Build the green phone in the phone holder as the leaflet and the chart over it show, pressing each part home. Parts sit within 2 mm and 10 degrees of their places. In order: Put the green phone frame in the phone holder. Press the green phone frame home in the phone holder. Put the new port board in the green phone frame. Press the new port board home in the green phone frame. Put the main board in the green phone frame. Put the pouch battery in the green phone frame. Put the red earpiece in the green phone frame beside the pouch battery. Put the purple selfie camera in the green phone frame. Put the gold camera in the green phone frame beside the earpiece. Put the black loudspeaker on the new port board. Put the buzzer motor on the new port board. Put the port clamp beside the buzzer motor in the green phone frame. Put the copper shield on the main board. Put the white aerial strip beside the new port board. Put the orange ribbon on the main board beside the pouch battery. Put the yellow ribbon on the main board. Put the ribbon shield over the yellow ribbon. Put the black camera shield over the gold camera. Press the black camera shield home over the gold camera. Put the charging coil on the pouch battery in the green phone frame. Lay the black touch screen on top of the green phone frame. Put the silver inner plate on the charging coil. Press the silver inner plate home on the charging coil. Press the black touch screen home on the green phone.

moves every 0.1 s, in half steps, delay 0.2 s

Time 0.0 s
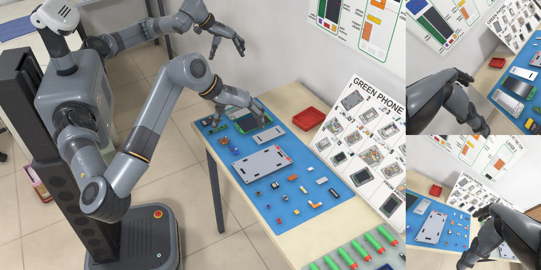C543 R506662431500600500599500511096t517487622i529606624m506607625r482607621e428661371 L503682549500600500401500488096t517513622i529394623m506393625r482393621e420676603

hold
R500494500 L500494500
R500480500e500482500 L500480500e500482500
R500464500e500464500 L500464500e500464500
R498452501e500454500 L498452501e500454500
R497452499e501456502 L497452499e502456499
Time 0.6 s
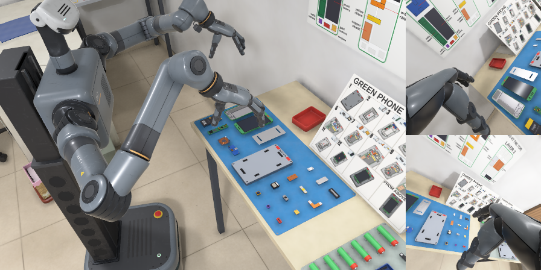C543 R506659431500600500599500511096t517487622i529606624m506607625r482607621e428660371 L503679550500600500401500488096t517513622i529394623m506393625r482393621e421675603

R500458500e500460500 L500456500e500458500
R500472500e496466498 L500472500e497466502
hold
L500500500
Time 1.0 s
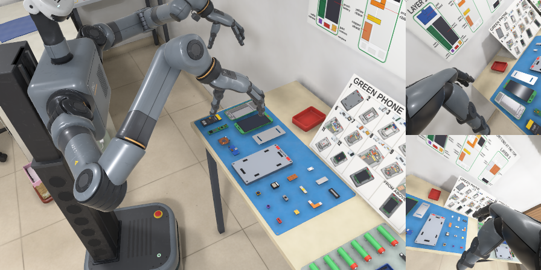C543 R506649431500600500599500511096t517487622i529606624m506607625r482607621e428650372 L503669550500600500401500488096t517513622i529394623m506393625r482393621e421665603

hold
hold
hold
B500500499
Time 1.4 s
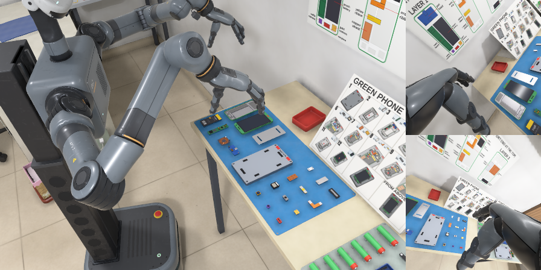C543 R506649431500600500599500511096t517487622i529606623m506607625r482607621e428648371 L503669550500600500401500488096t517513622i529394623m506393625r482393621e420663603

B500500495
B500500487
B500500477
L500500496 B500500468
R500500496 B500500460
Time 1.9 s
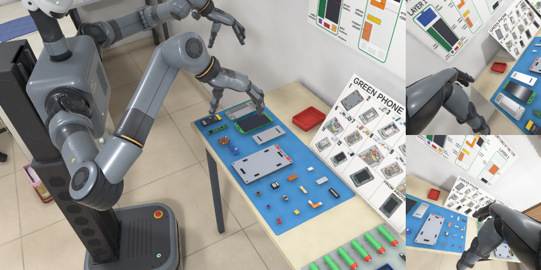C543 R505649429500600500600500509096t517487622i529606623m506607625r482607621e426648370 L504668548500600500401500489096t517513622i529394623m506393625r482393621e422663602

L500498496 B500500454
R498500497 B500500447
B500500441
B500500435
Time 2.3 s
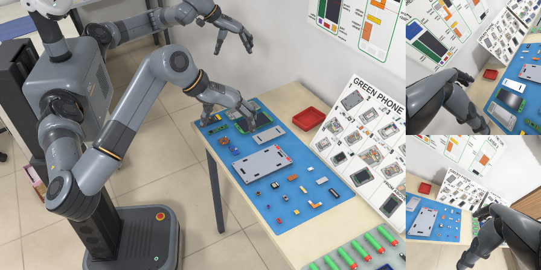C543 R498649414500600500600500498096t517487622i529606623m506607625r482607621e413648364 L510668531500600500400500501096t517513622i529394623m506393625r482393621e435663595

B500500430
B500500426
L499500498 B500500421
R497498499 B500500419
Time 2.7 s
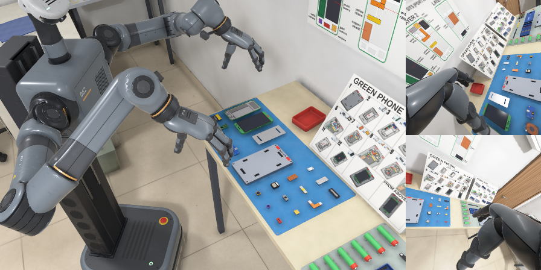C543 R482649390500600500598500479096t517487622i529606623m506607625r482607621e389648357 L516668503500600500402500519096t517513622i529394623m506393625r482393621e454663580

L499498498 B500500416
B500500416
B500500415
B500500415
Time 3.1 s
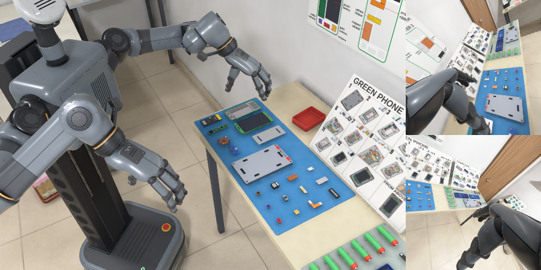C543 R456649365500600500590500457096t517487622i529606623m506607625r482607621e357648355 L516668467500600500409500542096t517513622i529394623m506393625r482393621e473663556

B500500416
B500500419
B500500423
B500500427
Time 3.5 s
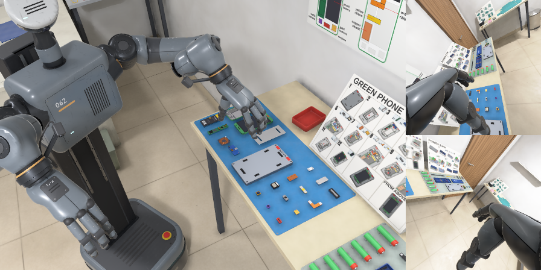C543 R422649346500600500577500436096t517487622i529606623m506607625r482607621e325648361 L506668430500600500422500563096t517513622i529394623m506393625r482393621e487663527

B500500432
R501500502 L501500502 B500500438
B500500443
L502500503 B500500450
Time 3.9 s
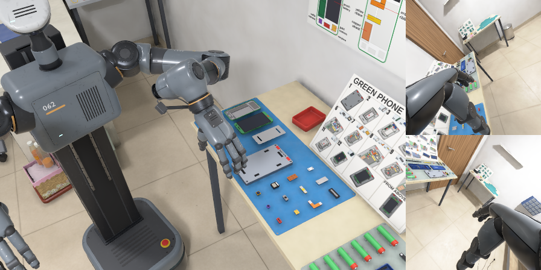C543 R390649337500600500561500421096t517487622i529606623m506607625r482607621e298648373 L490668401500600500438500578096t517513622i529394623m506393625r482393621e493663499

B500500457
R503498501 B500500466
B500500473
R503500501 B500500482
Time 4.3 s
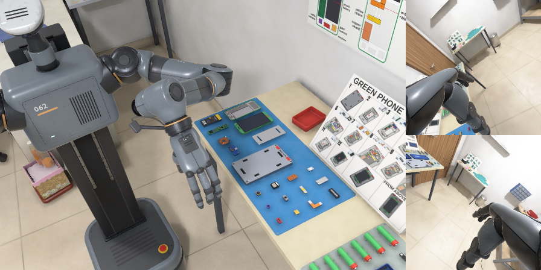C543 R367649335500600500548500412096t517487622i529606623m506607625r482607621e282648384 L475668383500600500451500587096t517513622i529394623m506393625r482393621e494663480

L503500501 B500500490
R503500501 L504500502 B502500498
B509500504
B520500509
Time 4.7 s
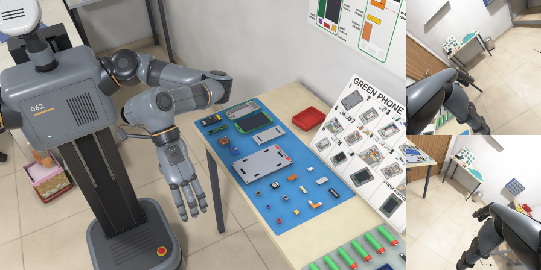C543 R358649335500600500543500409096t517487622i529606623m506607625r482607621e276648390 L469668376500600500456500590096t517513622i529394623m506393625r482393621e493663472

B531500514
B541501518
B550501522
R505502497 B557501524
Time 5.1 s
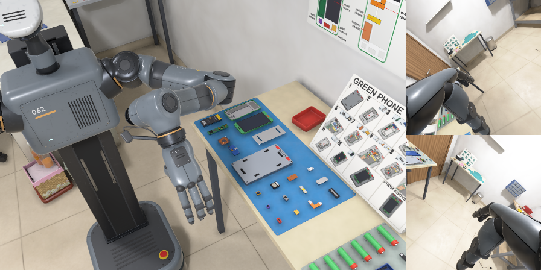C543 R364648329500600500544499410096t517487622i529606623m506607625r482607621e281648381 L474668373500600499454501589096t517513622i529394623m506393625r482393621e497663468

B562501525
B564502527
R502500499 B566502528
B565502526
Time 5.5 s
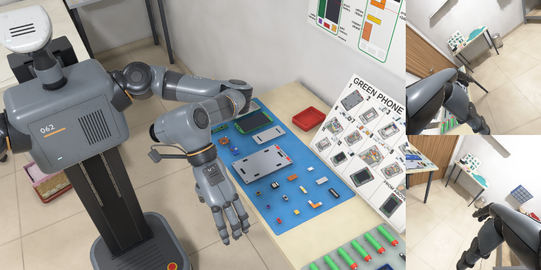C543 R386649308500600500550500414096t517487622i529606623m506607625r482607621e300648354 L493668359500600500448500586096t517513622i529394623m506393625r482393621e508663456

B561501523
B555501522
B548501520
B540501517
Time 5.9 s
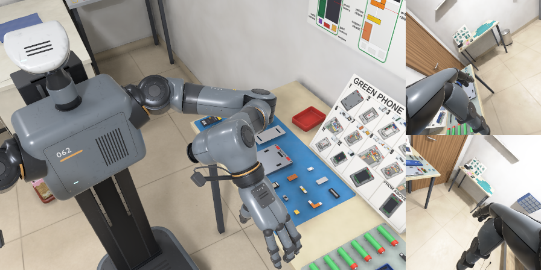C543 R414649285500600500557500418096t517487622i529606623m506607625r482607621e324648325 L516669345500600500442500581096t517513622i529394623m506393625r482393621e523663443

R494496506 B530500511
B519500506
B508500503
B501500505
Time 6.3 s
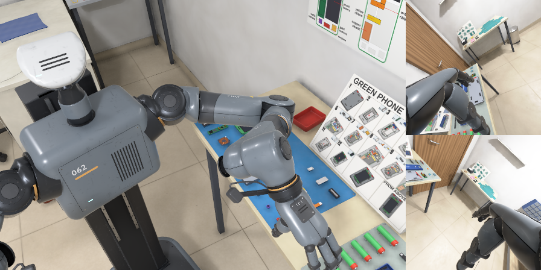C543 R433649272500600500561500421096t517487622i529606623m506607625r482607621e340648308 L532669337500600500438500578096t517513622i529394623m506393625r482393621e533663436

B499500511
B499500520
R507502500 B499500529
B499500536
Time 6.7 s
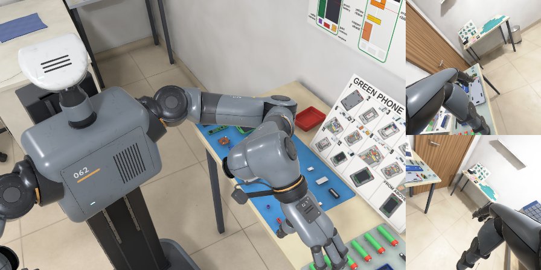C543 R435648271500600500562500422096t517487622i529606623m506607625r482607621e343648305 L533668338500600500436500577096t517513622i529394623m506393625r482393621e534663436

L504500502 B500500543
B500500549
R499498503 B499500555
L499500503 B499500561
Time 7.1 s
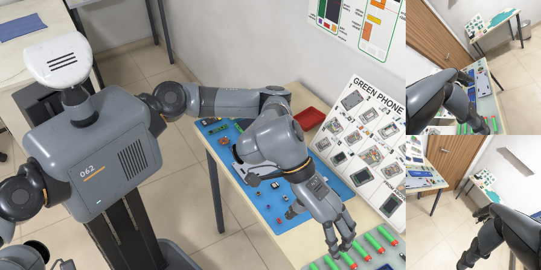C543 R451649275500600500570500429096t517487622i529606623m506607625r482607621e355648299 L542669351500600500429500570096t517513622i529394623m506393625r482393621e532663450

B499500567
R503498501 B499500572
B499500576
B499500580
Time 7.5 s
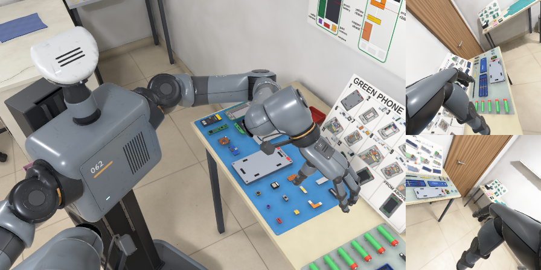C543 R475649286500600500582500442096t517487622i529606623m506607625r482607621e377648292 L551668377500600500418500557096t517513622i529394623m506393625r482393621e525663472

L499500503 B499500583
B498500584
B498500585
R498500501 B499500586
